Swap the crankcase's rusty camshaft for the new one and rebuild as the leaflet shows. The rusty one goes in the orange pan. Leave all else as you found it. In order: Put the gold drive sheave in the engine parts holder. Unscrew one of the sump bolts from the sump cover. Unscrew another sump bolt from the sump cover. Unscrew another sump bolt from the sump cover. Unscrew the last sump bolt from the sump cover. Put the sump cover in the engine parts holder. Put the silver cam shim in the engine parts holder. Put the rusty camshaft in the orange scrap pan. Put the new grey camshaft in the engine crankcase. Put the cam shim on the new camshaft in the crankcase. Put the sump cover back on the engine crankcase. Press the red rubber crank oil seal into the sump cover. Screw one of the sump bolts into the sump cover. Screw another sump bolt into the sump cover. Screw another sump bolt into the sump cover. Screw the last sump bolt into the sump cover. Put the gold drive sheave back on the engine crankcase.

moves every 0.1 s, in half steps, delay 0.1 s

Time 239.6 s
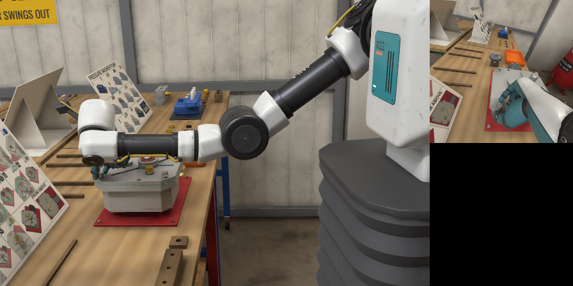C519 R422607511463591516539500592011t515528624i515566625m506543574r490541566l479539560e510573473

hold
R503496496t500505500i501495500
R503496496499498498500
Ri501495500
R502496499500496500500t500504500i500495500
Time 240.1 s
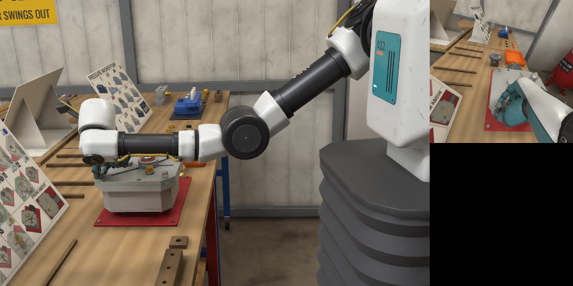C519 R422607511463592515539500592005t515532624i516562626m506543574r490541566l479539560e510573473

Rt500504500i499500500
R504496498501496502500t500504500
R503496496501494502500t500501500i500498499
R504496498500486500500t500505498i501490497m500500499r500500499l500500499
R503496501500466500500t501511496i503484495m500500497r500500497l500500498
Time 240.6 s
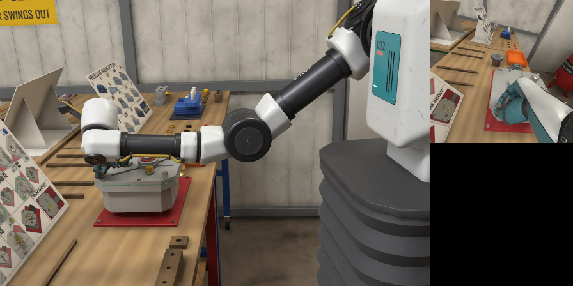C519 R422607511462592513533500594001t515536624i515561626m506543574r490541566l479539559e511575474

R504496503500442500500t501516494i503480493l501500497
R502496504500418496500i503482493m500500497r500500497
R500496504500402491500m500500497r500500497l501501497
R497494504504392485500i503483494m500500497r500500497
R496494502510390480500m500500497r500500497l500500498
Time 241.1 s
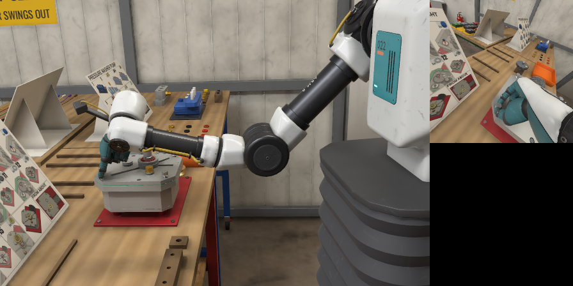C519 R422607512465593491476500597000t515536624i516559625m507544570r490540561l479539555e521586480

R495494498519390475500m500500497r500500497l500500498
R496494495527392473500
R497494493535390476500t502515494m500500497r500501498l500501498
R498496492538392482500
R500496491542392491500
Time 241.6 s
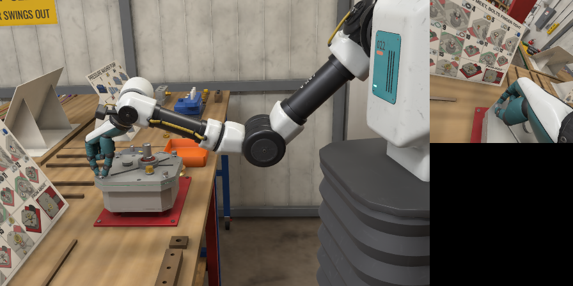C519 R422607511498600496405500531000t514537624i516559626m507544565r490541557l479540552e521584494

R504496489545392496500t504515495m500501498r499501499l500501499
R506496490542396504500
R507498492536404509500
R506498495525426510500r500501499
R507498497515448508500
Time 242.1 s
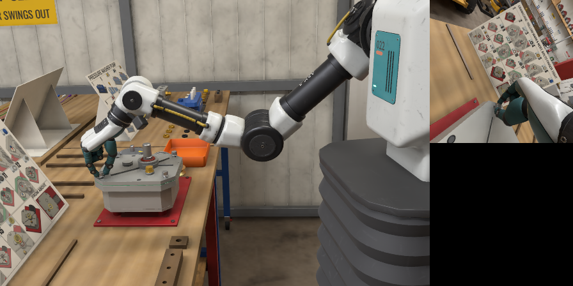C519 R422607511487596523413500451001t515536624i516558625m507545563r490542556l478541551e522584500

R505496497506474504500
R504496498501490502500
hold
hold
R503496496503498501500t502512496i502488496
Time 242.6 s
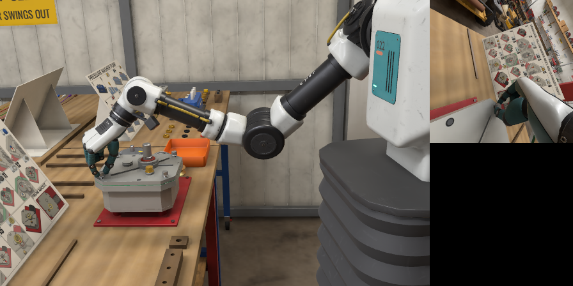C519 R422607511482595524419500441001t515536624i516558625m507545563r490543556l478541551e523583502

R504496498503494501500t501504499i501496499
R504496498503492501500t500499500i500501500
R504496498501494502500t500497500i499503500
R503486496t500495500i499504500
R502474499t500494500i499506499m500498503r500500503l500500503
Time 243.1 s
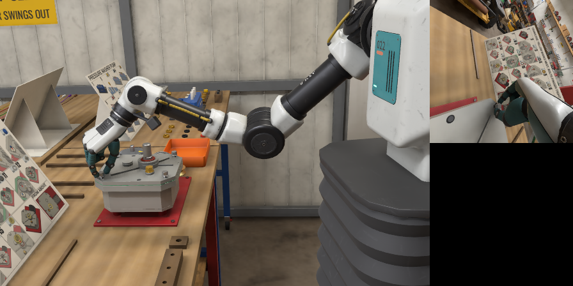C519 R422607511480595524422500438006t515532624i515561626m507545563r490543556l478541551e523583502

R502448499500502500500t500496500i500504500m500498505r500499504l500499503
R502430499499504498500m500499507r500498507l501498506
R502416499499506498500r500499504
R502420499499506498500r500501503l500500503
R504436498m499500502r500500502l500500502
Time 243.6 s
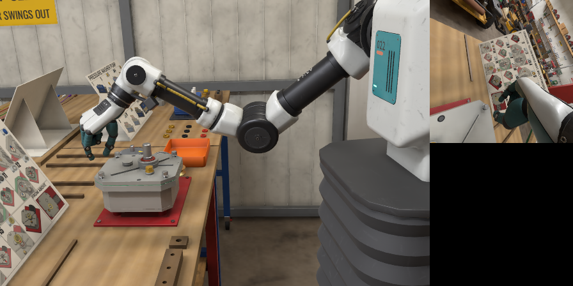C519 R422593511481595524420500440011t515528624i515566626m507543570r490541563l479539557e520580503

R503456496500504500500m499500502r500499503l500500502
R504476498500502500500m500500502
Rm500500502
R502496499
Rm500501502
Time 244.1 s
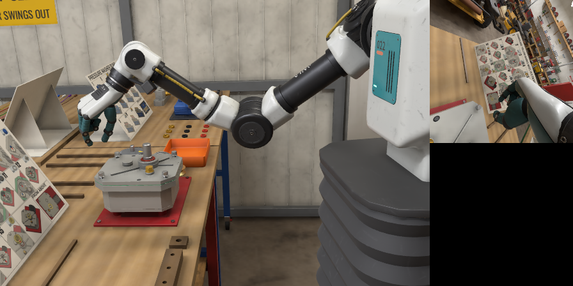C519 R422586511482595524419500441011t515528624i515566626m506543573r490540566l478539559e517577503

hold
Rt500499500i500502500
Rt500491502i500512502m499501511
Rt500476502i501525501m498513533
Rt500467500i504532499m499542547
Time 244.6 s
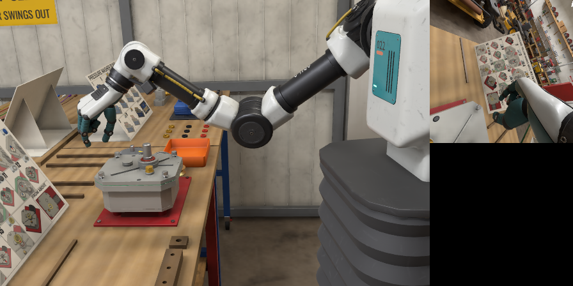C519 R422586511482595524419500441021t515523625i515574627m506544582r490540566l478539559e517577503

Rt500470497i507526497m500554536
Ri507515497m502546515
Rm502525502
hold
hold
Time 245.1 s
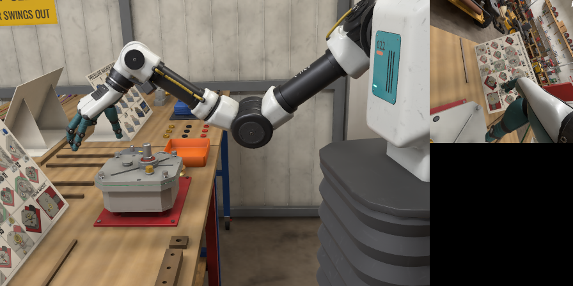C519 R422586511482595524419500441096t515489623i524606624m506604626r490540566l478539559e517577503

R514496506496506500500t500511501i500488501m500489499
R530496516491512500500
R556496537481526498500t500514501i500488500m500489500
R579496553472536498500t500505500i500498500m500499500
R593500564467544496500t500506500i500498500m500496500r500500499
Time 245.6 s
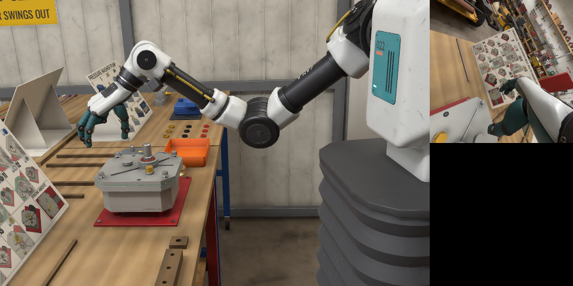C519 R431587517486598516411495455075t515503625i524592625m507593625r490540566l478539559e526580515

R599506566466544494500t500504500i500495500m500495500r500500501
R586522554471540494500t500504500i500496500r500500501
R560552533479528494500t501500500i500501500m500499500
R531568514489514496500t500507500i500498500m500497500r500500499l501500499
R511560504496506497500t500501500l501500500
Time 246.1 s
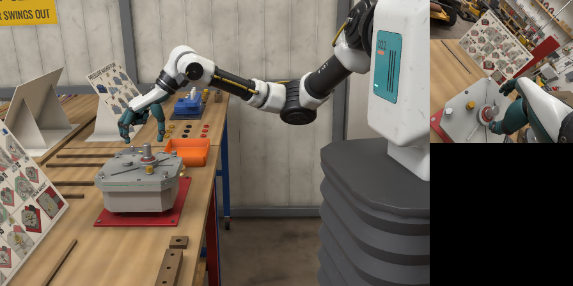C519 R448594528492600499402492482068t515506625i524589626m506589625r490540567l478539559e549575538

R501538497t500505500m500497500
R498516496t500498500m500499500
hold
hold
hold
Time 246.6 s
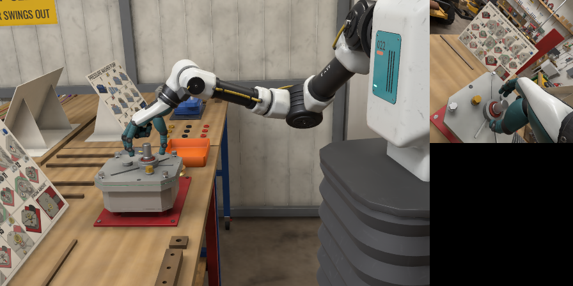C519 R449601528492600499402492483063t515508625i523586625m506586625r490540566l479539559e553578538

R502498499
hold
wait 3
R501504497
R501512497
R501524497
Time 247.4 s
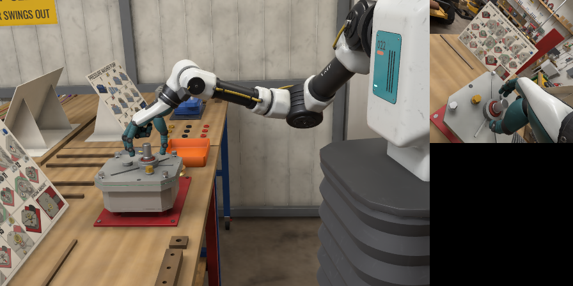C519 R449601529492600499402492483063t515508625i523586625m506586625r490540566l479539559e553578538

R501528497
R501526497
R501520497
hold
hold
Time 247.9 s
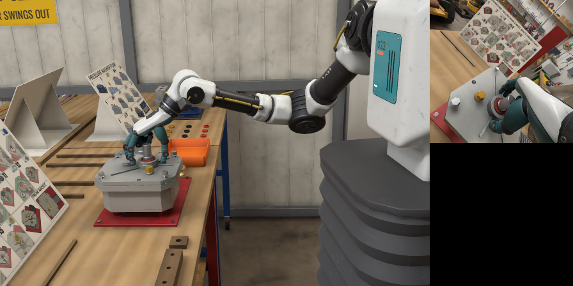C519 R449608528492600499402492483063t515508625i523586625m506586625r490540566l479539559e554581535

R501502497
Rt501499500
hold
Rt501504500i500495500m500495500
hold
Rt500505500i500495500m500495500
Ri500495500m500495500
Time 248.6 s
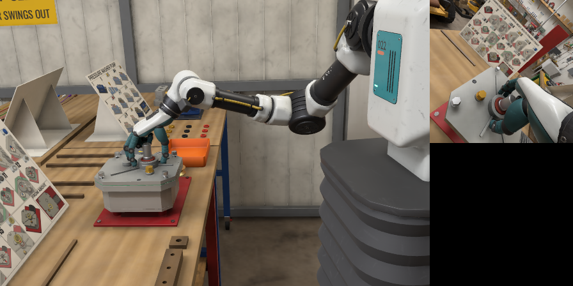C519 R449608528493600499402493483059t515508624i523582625m506582625r490540566l479539559e553581535

Rt500505500i500495500m500495500
Rt501500500i500495500m500499500
Rt501507500i500497500m500497499
Rt502524497i499489498m500489497r500500498l500500498
Rt504540491i498482496m499482495r500500497
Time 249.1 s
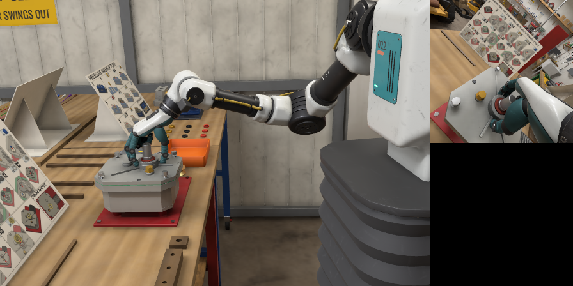C519 R449608528492600499402492483052t514511624i524577626m506578625r490540566l479539559e553581535

Rt505540488i498480495m499480494r500500497l500500497
Rt505542487i498477495m499477493r500500497
Rr500500497l501501498
Ri498477494r500500497l501501498
Rr500500497l500501498
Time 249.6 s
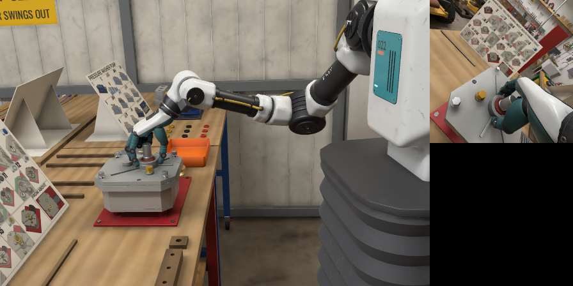C519 R449608528492600499402492483045t514516624i524575625m505576625r490540561l479540556e554581535

hold
Rt504542486r500501497l500500498
hold
Rl500501498
hold
Rr499501499
hold
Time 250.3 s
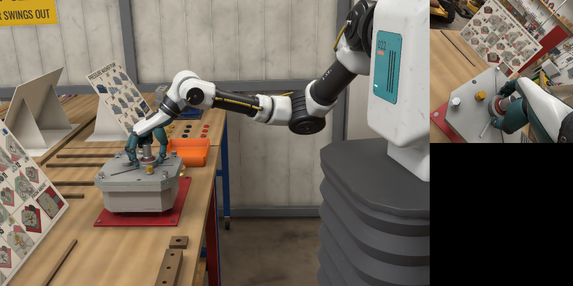C519 R449608528492600499402492483045t514516624i524575625m505576625r490543556l478542551e553581535

hold
Rr500502499
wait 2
R501494497501500502500
R503486496504502503500
R503474496504504505500
R503466496t504538488i498480495m500479493
R503458496t504542486i497478494m500477491
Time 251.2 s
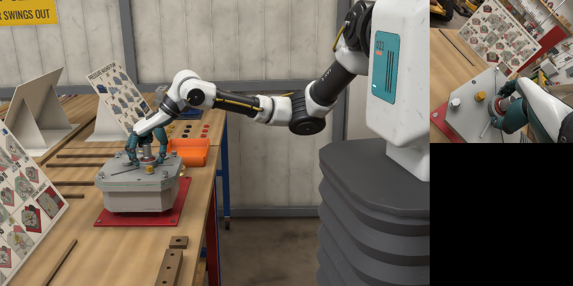C519 R449606528492600501401492485045t514515624i524575625m505576626r490543555l478542551e554581535

R503458496502500504500
R503460496
R503470496
hold
hold
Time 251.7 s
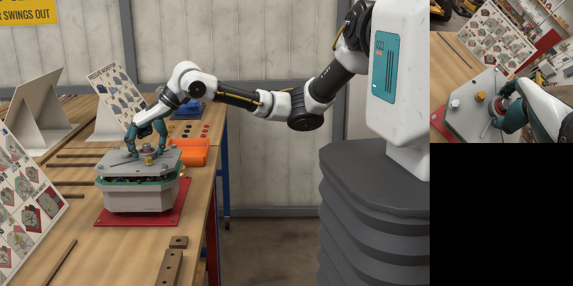C519 R449602528491600501401492485045t513515624i523575625m506576626r490543555l478542551e553579537

hold
hold
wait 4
R503478496
R503466496
R503444496
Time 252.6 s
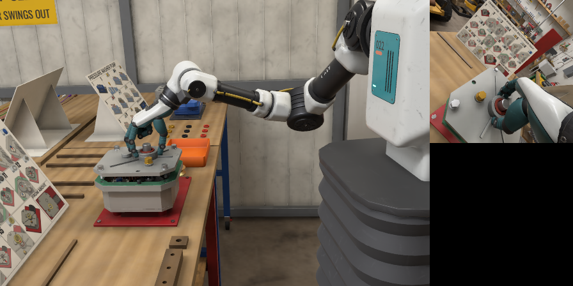C519 R449601528491600501401492485045t513515624i523575625m506576626r490543555l478542551e553578537

R503428496500500504500
R501416493
R500418482
R497440448
R493466412
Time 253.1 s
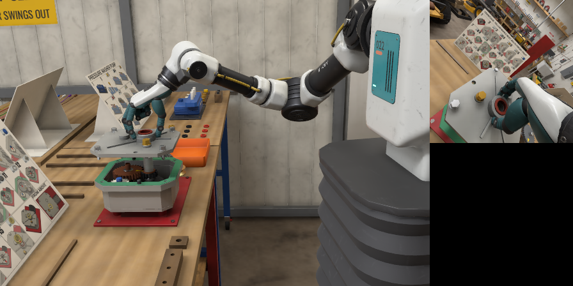C519 R449587527490599502402490485045t513515624i523575625m506576626r490543555l478542551e550573540

R491484380
R489488367
R489488363
R491488367
R492488368
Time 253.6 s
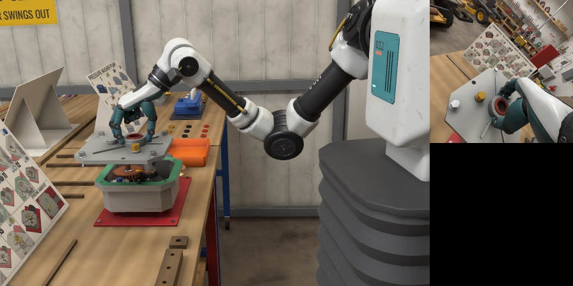C519 R446584502490599501402490485045t513515624i523575625m506576626r490543555l478542551e535590508

R492494373
R494522392
R496558418
R500588453
R501598479
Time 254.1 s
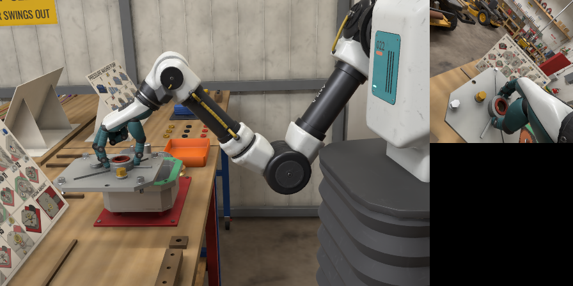C519 R443590474490600502402491485045t513515624i523575625m506576626r490543555l478542551e532594470

R503602496
R504600498
R503596496
R505588496
R503568496
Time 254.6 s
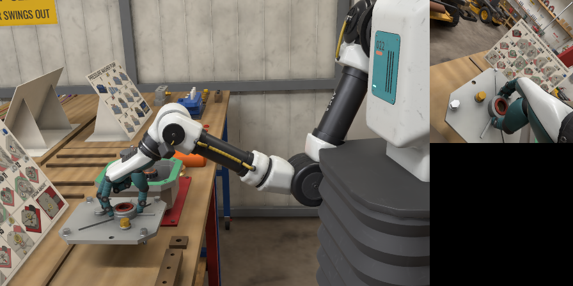C519 R443617472491600501402491485045t513515624i523575625m506576626r490543555l478542551e544600469

R504550498
R502534499
R504526498
R502518499
R504512498
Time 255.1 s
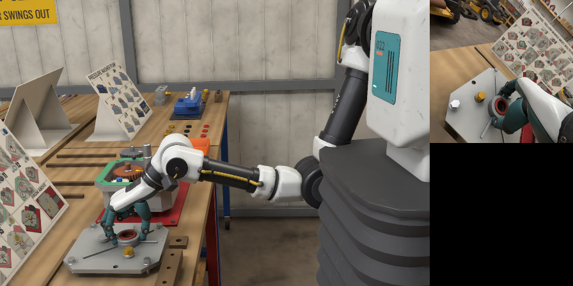C519 R443632472490600501402491485045t513515624i523575625m506576626r490543555l478542551e549602470

R504504498
hold
hold
R501496497t504533492i498483497m500482494
R501494497t501511498i499494499m500494498
Rt500499500i500501500m500501500
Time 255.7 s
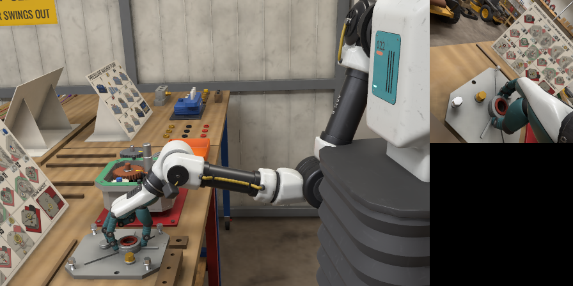C519 R443635472490600501402491485045t513515624i523575625m506576626r490543555l478542551e550602471

Rt500497500i500503500m500503500
R504494498500500500500t500496500i500505500m500505500
R504494498t501491499i500512499m500512499r500498504l501498502
R504488498t502493500i500508500m500508500l501497503
R504474498t502497500m501504500r500498507l500499504
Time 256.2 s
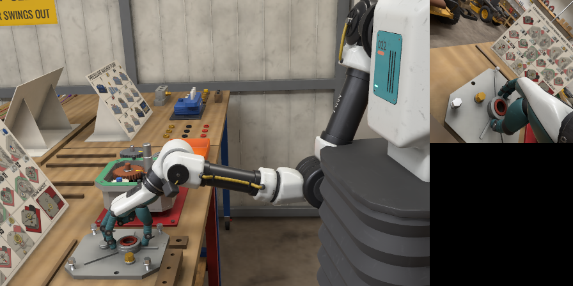C519 R443634472490599501402490485059t513509624i523582626m506583626r490543556l478541552e549602471

R504450498502498499500t501501500r500500504l500499503
R502424499501494497500t500502500m500499500r500500502
R500394500500482496500r500500502l500500502
R500376500501470493500l500500502
R500366500502464490500t500501501r500500502
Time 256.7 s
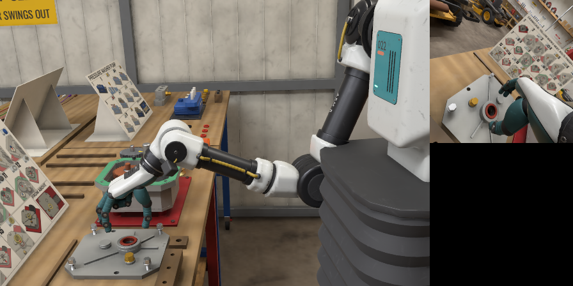C519 R443618472491600501403492478065t515506624i523586626m506587626r490541563l478539557e542599473

R501366502501462488500t500501500r500500502l501500502
R501378502499466489500
R503400501500472491500
R502428499499480494500l500500501
R502454499500488496500
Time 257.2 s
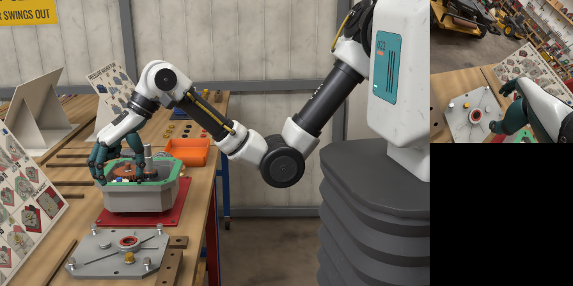C519 R443592473498600500411498454064t515507624i523586626m506587626r490541566l479539559e527591479

R503476496499494498500
hold
hold
R502496499
hold
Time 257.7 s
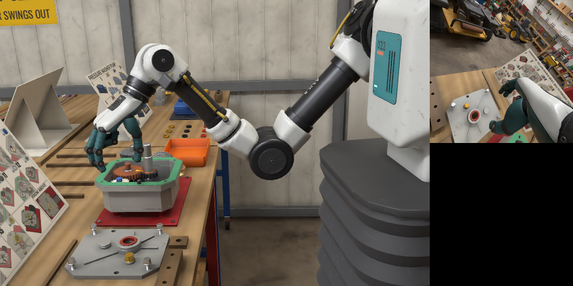C519 R443586473500600500414500449064t515507624i523586626m506587626r490541566l479539560e523588480

Rt500499500i500501500m500499499
Rt500495501i498506501m500488496
Rt500488501i495513500m499470482
Rt501484499i494516498m500464464
Rt500487497i494512497m500473461
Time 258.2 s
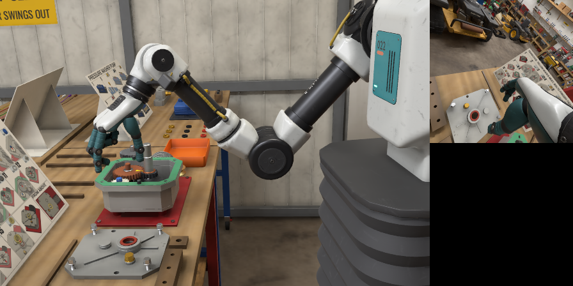C519 R443586473500600500414500449066t515498625i520597626m505563613r490541566l479539560e523588481

Rt500492498m501488473
hold
Rt500499500m501499493
hold
Rm500500497
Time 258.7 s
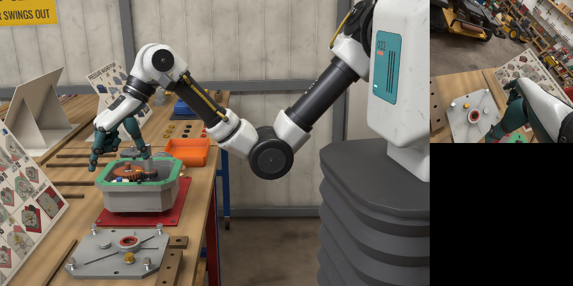C519 R443586473500600500414500449072t515488623i515605624m506544576r490541566l479539560e523588481

hold
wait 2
B499497501
B498492502
B496487503
B495483504
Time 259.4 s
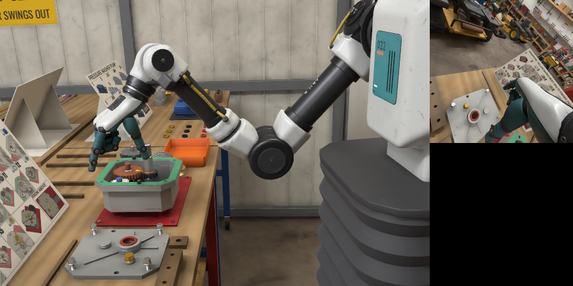C519 R443586473500600500414500449072t515488623i515605624m506544575r490541566l479539560e523588482

B493478506
B492474507
B491469508
B491466508
B489463509
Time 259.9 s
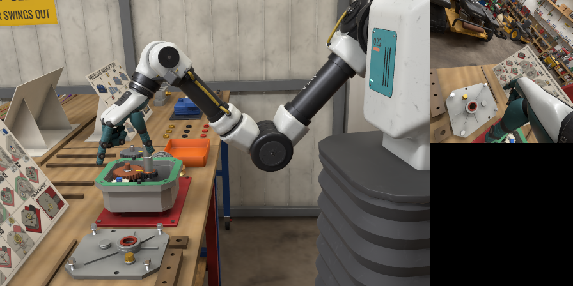C519 R445586483500600500415500447072t515488623i515605624m506544575r490541566l479539560e525588494

B488460510
B488457511
B487455512
R502498499 B487454512
B486452512
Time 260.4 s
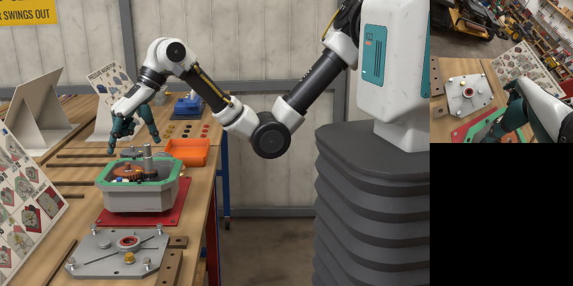C519 R447586501500600500417500444072t515488623i515605624m506544575r490541566l479539560e526588514

B486452512
B486451512
B486452512
B487455512
B487456511
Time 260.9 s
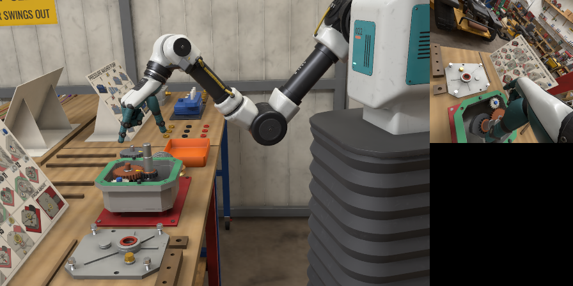C519 R449586521500600500420500440072t515488623i515605624m506544575r490541566l479539560e527588537

B488457511
B489460510
B490464509
B490466508
B491470508
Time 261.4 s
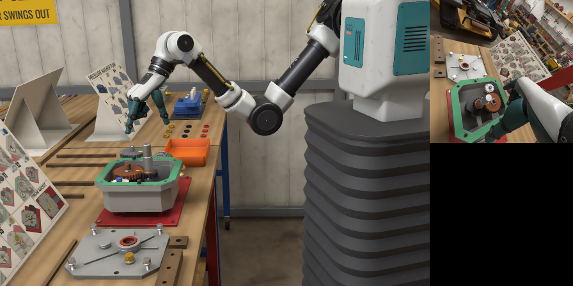C519 R449586540500600500423500437072t515488623i515605624m506544575r490541566l479539560e527588560

B492474507
B494479505
B495483504
B496488503
B498493502
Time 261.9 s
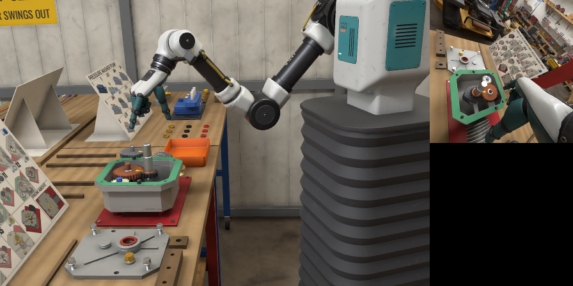C519 R449586549500600500424500435072t515488623i515605624m506544575r490541566l479539560e527588569

hold
hold
hold
hold
hold
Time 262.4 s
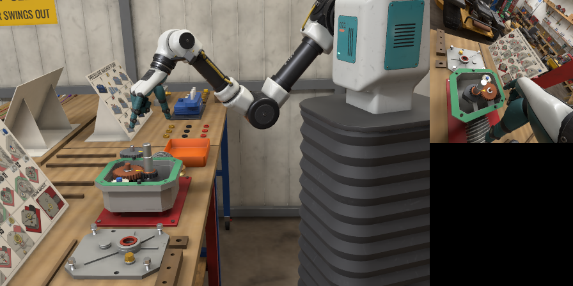C519 R449586549500600500424500435072t515488623i515605624m506544575r490541566l479539560e527588571

hold
hold
hold
hold
hold
